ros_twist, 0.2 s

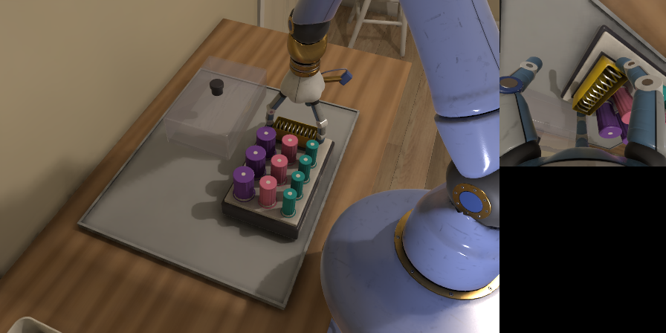R 418 -221 97, 0 -1 -100, -15 99 -1, 116, tips 0 -73 147, 57 29 149, -54 28 149. Base. Camera 144 424 780, 34 -54 -77, -85 -52 -1

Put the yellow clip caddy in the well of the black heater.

twist: {linear: {x: 0.001, y: -0.001, z: -0.004}, angular: {x: 0.00, y: 0.00, z: 0.00}}
gripper: {position: 0.101}
thumb: {thumb_x: 0.000, thumb_y: 0.000, thumb_z: 0.000}
index: {index_x: 0.020, index_y: 0.006, index_z: -0.001}
middle: {middle_x: -0.017, middle_y: 0.004, middle_z: 0.000}
cmd_vel: {linear: {x: 0.000, y: 0.000}, angular: {z: 0.00}}
